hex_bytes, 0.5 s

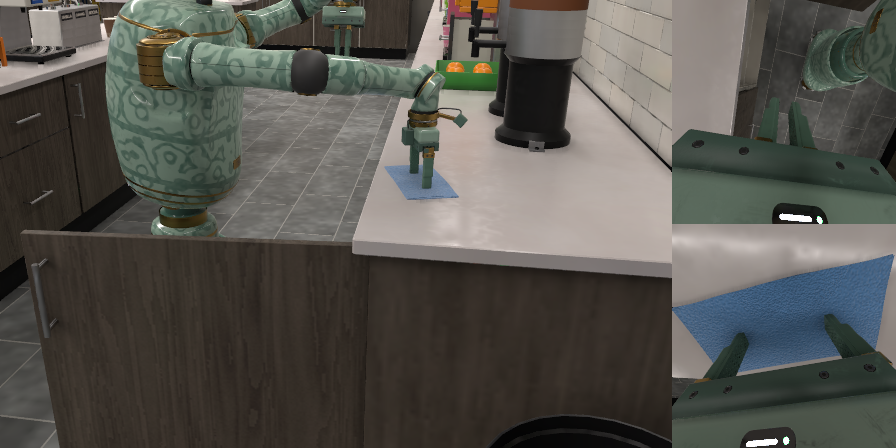R 200 481 1478, 1 100 0, 15 0 -99, 100. L 19 260 1861, -4 96 -29, -99 1 15, 14. Camera 1366, 0 38 93, 100 -1 0

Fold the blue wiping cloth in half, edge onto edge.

7928AF8018127FA43D170801800800800800800DEA
